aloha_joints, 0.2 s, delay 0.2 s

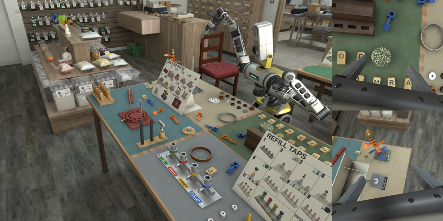R joints -5 147 46 76 -69 111 -115, 368 -348 434, 37 -44 -82, -77 -64 -1, 110. L joints 139 106 -90 133 -79 114 -146, 264 406 143, 38 3 -93, 9 -100 1, 96. Torso joints 231. Base. Camera 1209 1438 817, -25 -84 -48, -96 28 0
[2.420, 1.847, -1.575, 2.323, -1.379, 1.990, -2.541, 0.87, -0.085, 2.558, 0.806, 1.328, -1.200, 1.944, -2.003, 1.00, 0.231, 0.000, 0.000, 0.000]

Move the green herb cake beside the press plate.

[2.292, 1.967, -1.541, 2.362, -1.439, 1.949, -2.633, 0.87, -0.085, 2.558, 0.806, 1.329, -1.201, 1.944, -2.003, 1.00, 0.231, 0.000, 0.000, 0.000]
